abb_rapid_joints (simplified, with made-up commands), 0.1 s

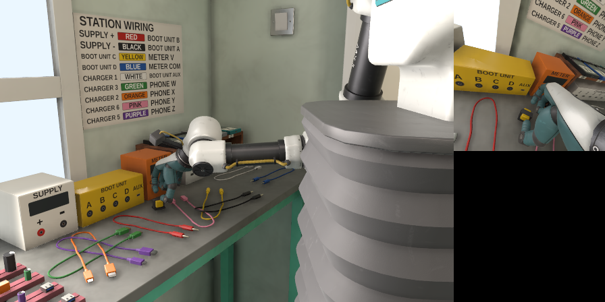R joints -5 22 91 -13 -53 75, 442 -432 30, 29 7 -96, 54 -83 10, 23, tips 17 21 106, 17 73 107, 6 44 74, -10 40 66, -22 39 59. Torso joints 434. Base. Camera 227 452 361, 5 -97 -23, -100 -5 0
MoveAbsJ [-4.6,21.6,90.9,-12.7,-53.1,74.5], v10, fine, tool0;
g_MoveTo 22.5;
Set_thumb [16.9,20.6,106.0];
Set_index [16.7,72.6,107.1];
Set_middle [6.0,43.6,74.4];
Set_ring [-9.9,40.0,66.4];
Set_little [-21.6,39.2,59.3];
Set_torso [433.6];
Set_base [0.0,0.0,0.0];

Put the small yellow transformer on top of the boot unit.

MoveAbsJ [-3.6,20.1,86.4,-14.7,-49.6,75.2], v200, fine, tool0;
g_MoveTo 22.9;
Set_thumb [17.0,20.3,106.1];
Set_index [16.7,72.9,107.2];
Set_middle [6.0,43.7,74.7];
Set_ring [-9.9,40.1,66.7];
Set_little [-21.6,39.3,60.1];
Set_base [0.1,0.0,0.0];
